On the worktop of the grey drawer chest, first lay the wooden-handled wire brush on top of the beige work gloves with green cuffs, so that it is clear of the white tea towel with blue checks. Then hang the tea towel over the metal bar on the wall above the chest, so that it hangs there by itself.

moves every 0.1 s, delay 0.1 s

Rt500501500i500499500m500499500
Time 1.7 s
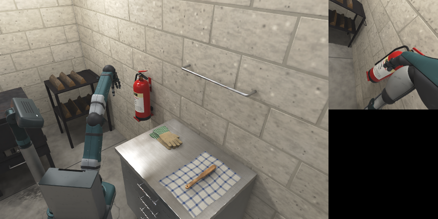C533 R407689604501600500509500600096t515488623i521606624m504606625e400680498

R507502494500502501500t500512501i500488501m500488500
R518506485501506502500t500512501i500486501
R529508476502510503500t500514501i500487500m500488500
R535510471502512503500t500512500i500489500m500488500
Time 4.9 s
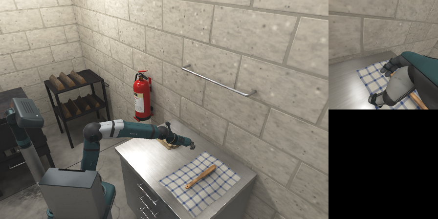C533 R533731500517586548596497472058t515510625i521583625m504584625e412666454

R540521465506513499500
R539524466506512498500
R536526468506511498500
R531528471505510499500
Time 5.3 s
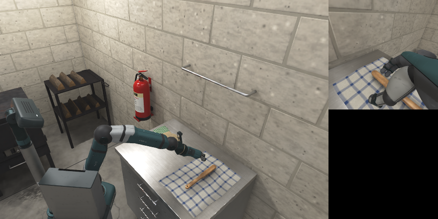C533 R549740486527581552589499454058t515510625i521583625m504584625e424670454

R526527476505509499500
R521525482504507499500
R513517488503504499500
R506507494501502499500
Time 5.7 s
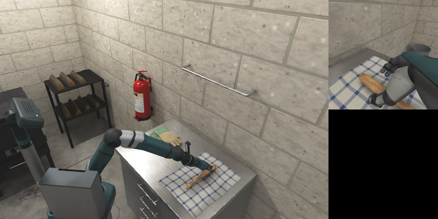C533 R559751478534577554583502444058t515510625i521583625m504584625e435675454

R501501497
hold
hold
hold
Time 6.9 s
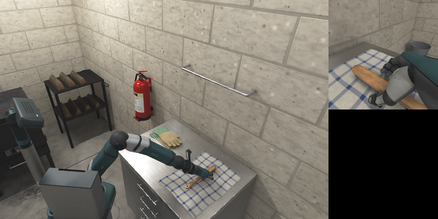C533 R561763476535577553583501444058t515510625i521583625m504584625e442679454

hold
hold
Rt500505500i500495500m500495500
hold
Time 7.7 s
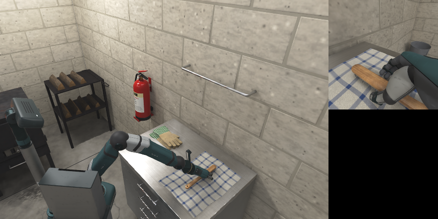C533 R561764476535577553583501444046t515516625i521576625m504577625e442679454

Rt500504500i500495500m500495500
Rt500504500i500495500m500495500
Rt500505500i500495500m500495500
Rt500505500i500495500m500495500
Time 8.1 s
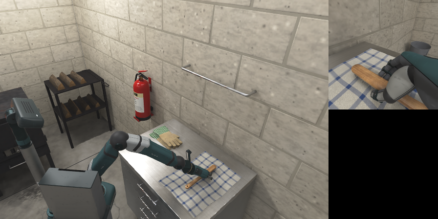C533 R561764476535577553583501444035t515521625i521570626m504570625e442679454

Rt500505500i500494500m500495500
Rt500500499i500499500m500495500
Rm500495500
Rm500495500
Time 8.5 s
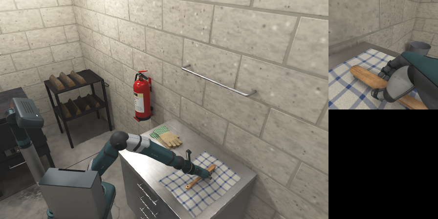C533 R561764476535577553583501444029t515522624i521568626m504564626e442679454

Rt500506499i500495499m500499499
Rt501516497i500489497m500497498
Rt501521495i499487496m500495497
Rt502519496
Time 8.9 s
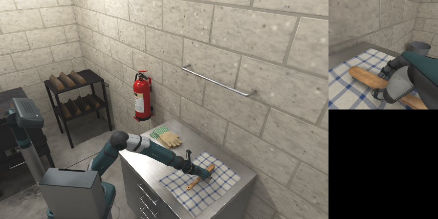C533 R561764476535577553583501444025t515524624i521566625m504563625e442679454

Rm500494498
Ri500487497
hold
hold
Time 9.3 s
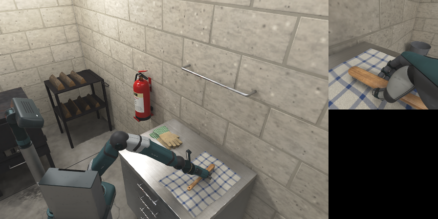C533 R561764476535577553583501444025t514525624i521566626m504563625e442679454

hold
R499490501500500500500
R498479502
R496469505500499500500t503519495i499486495
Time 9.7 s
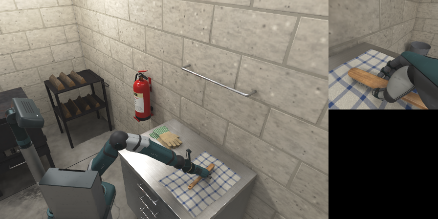C533 R561761476535577553583501444024t514525624i522566626m504563625e442678454

R494465510500498500500
R488467521500496500500t504521494i499485495m501493497
R481473532500494500500t504524492i499483494
R476484540500492500500t504525492m501492497
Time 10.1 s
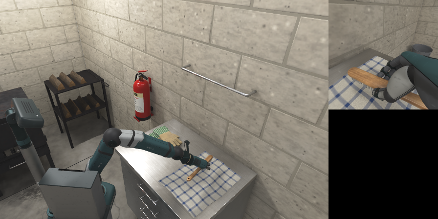C533 R558749481533577554584501446024t514525624i522565626m504562625e435674454

R474494545500491500500
R473498547500491500500t504525492m500492496
R472499548500490500500
R472499548500490500500
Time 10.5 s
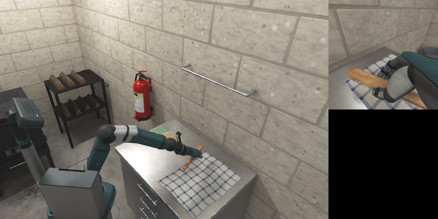C533 R545745501526577558591501459024t515525624i522565626m504562625e427671457

R473499548500490500500
R472499548500490500500
R472499548501490500500
R472499549501490500500
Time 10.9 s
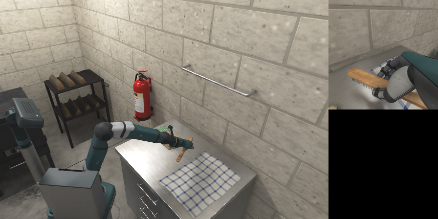C533 R534745521517577561596500472024t515525624i522565626m504562625e423670460

R472499548500490500500
R472499548500490500500t505525492i498482494m500492497
R472499548500490501500
R472499548501490501500
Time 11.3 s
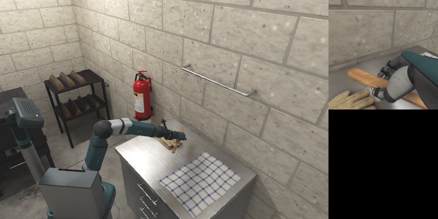C533 R522744540508577563599500487024t515525624i522565626m504562625e421670464

R472499548501490500500
R472502546501490500500
R474507544500491500500
R479515536500493500500
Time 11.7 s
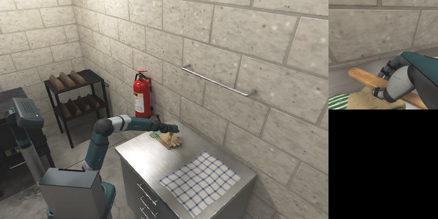C533 R510745560499577564600501501024t515525624i521565626m504562625e420671470

R484522526500495500500
R490522516501497500500
R493519510
R496512505
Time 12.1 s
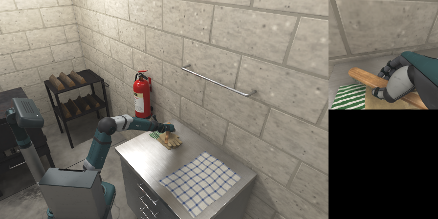C533 R504754570495577564600501507024t515525624i521565626m504562625e423674476

hold
R500500500500500500500
hold
hold
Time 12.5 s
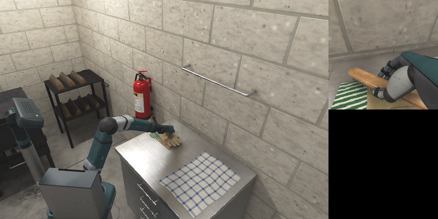C533 R504756570494577564600501508024t515525624i521565626m504562625e424675477

R500501500
R500503500
R500505500
R500505499
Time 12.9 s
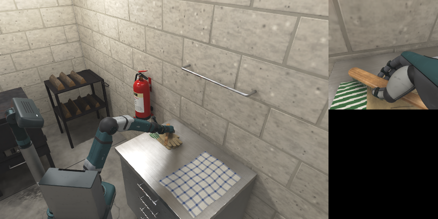C533 R504756570494577564600501508024t515525624i521565626m504562625e424675478

R499504499
R500504500
hold
R500500500
